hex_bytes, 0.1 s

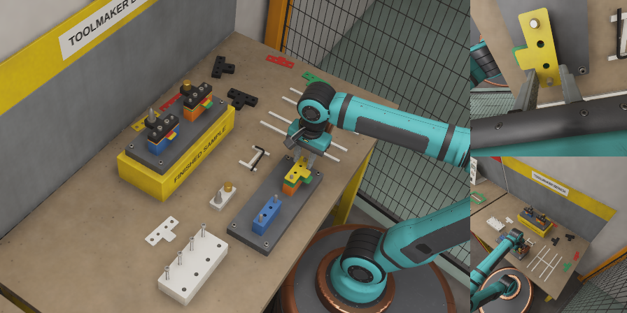R 269 1196 1029, 0 100 0, -84 0 54, 31. Camera 1292, 5 76 65, 100 -7 0

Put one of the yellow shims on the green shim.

80A7FD813800800800CDD
